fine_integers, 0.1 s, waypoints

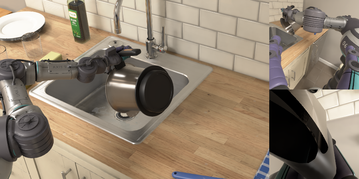R 393 -470 246, 52 -86 -1, 83 50 26, 0, tips 0 11 87, 8 -14 89, -8 -17 88. L 313 91 324, -29 -95 -7, -95 28 11, 83, tips 0 50 96, 8 -49 97, -8 -49 97. Camera -745 -379 934, 80 -6 -60, -14 -99 -8
39303,-47038,24610,9673,12893,-6006,0,0,1111,8706,760,-1412,8866,-760,-1696,8759,31297,9053,32395,10933,-13249,8824,8320,0,5004,9598,760,-4936,9670,-760,-4936,9670

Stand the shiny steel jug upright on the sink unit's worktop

39343,-46961,24748,12840,9347,-1324,0,0,2075,7846,760,-2598,7875,-760,-2369,8105,31250,9130,32369,10928,-13247,8824,8320,0,5004,9598,760,-4936,9670,-760,-4936,9670
